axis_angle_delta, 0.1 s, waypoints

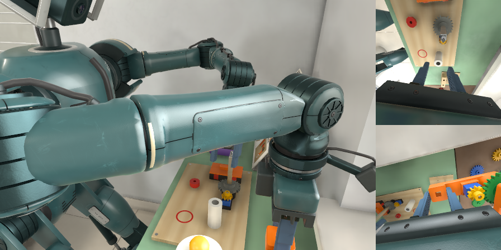R 541 -208 934, 0 0 -100, 0 -100 0, 39. L 423 44 893, -6 -25 -97, 96 -28 1, 45. Base. Camera 483 -530 1253, -23 88 -42, 97 25 0

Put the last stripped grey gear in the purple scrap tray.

right position: -0.1 0.0 0.1; rotation: -0.96 0.28 -0.04 0.5; gripper: 2.9
left position: 0.9 4.4 -1.0; rotation: -0.72 0.18 0.67 15.1
base: -0.1 0.0 0.0
